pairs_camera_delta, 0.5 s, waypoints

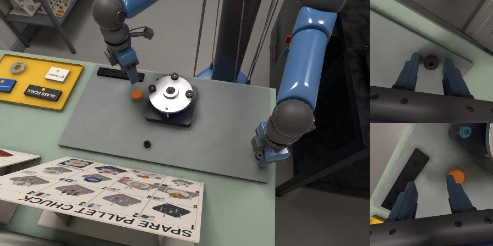R -180 -161 739, 1 46 89, 58 72 -38, 50. L 220 92 655, 1 46 89, 13 88 -46, 41. Base. Camera 659, -1 -46 -89

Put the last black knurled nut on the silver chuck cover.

L: position x=+0 y=+2 z=+3 rotation rx=+0.0 ry=-0.4 rz=-0.7 grip=-30 | base forward=+0 left=+0 turn_left=+0.0
